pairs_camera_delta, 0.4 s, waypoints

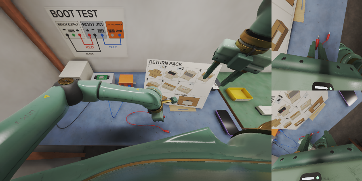R 292 -43 333, 0 57 82, 82 47 -32, 50. L 145 144 514, 41 55 73, -9 82 -57, 10. Base. Head -13 55. Camera 602, 0 -57 -82

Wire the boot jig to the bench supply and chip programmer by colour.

R: position x=-1 y=+0 z=+0 | L: position x=-132 y=-81 z=-19 rotation rx=-0.1 ry=-14.5 rz=-20.9 grip=-10 | base forward=+0 left=+0 turn_left=+0.0
